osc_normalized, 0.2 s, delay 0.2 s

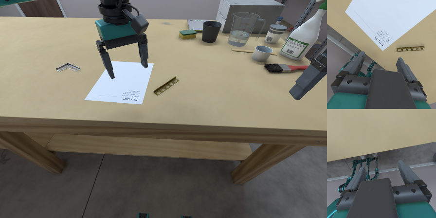R 371 -338 151, 0 0 -100, 0 -100 0, 94. L 476 128 135, -1 0 -100, 57 -82 0, 94. Camera 118 4 358, 66 4 -75, 5 -100 0

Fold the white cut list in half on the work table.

[0.000, 0.000, 0.000, 0.000, 0.000, 0.000, -1.00, 0.165, 0.100, -0.078, -0.001, 0.007, 0.336, -1.00]
